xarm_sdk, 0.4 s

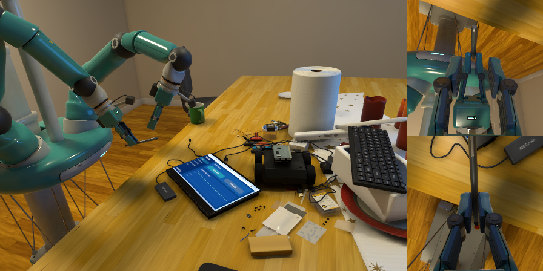R 432 6 148, 44 18 -88, 38 -93 0, 8. L 512 37 211, -46 -19 -87, 38 -93 0, 32. Camera 1025 -678 557, -38 82 -43, 92 38 -8
right.set_servo_cartesian([432.2, 6.0, 147.9, 179.9, -28.1, 22.2])
right.set_gripper_position(68)
left.set_servo_cartesian([511.9, 36.9, 211.4, 179.7, 30.0, 22.0])
left.set_gripper_position(287)

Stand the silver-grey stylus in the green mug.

right.set_servo_cartesian([432.3, 5.7, 147.9, 179.9, -28.1, 22.1])
right.set_gripper_position(2)
left.set_servo_cartesian([508.5, 36.7, 180.2, 179.7, 30.0, 22.0])
